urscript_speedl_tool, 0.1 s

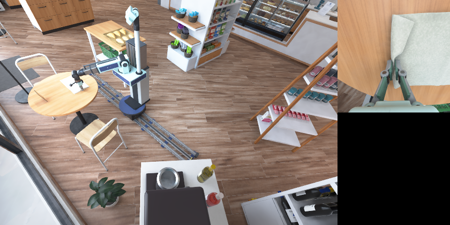R -946 1391 1382, 0 100 0, -77 0 64, 6. Base. Camera 1411, 8 78 62, 99 -11 0

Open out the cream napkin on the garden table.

speedl(in_tool([0.007, -0.025, 0.010, 0.00, 0.00, 0.00]), a=5)
rq_move(185)
set_base([0.000, 0.000, 0.00])
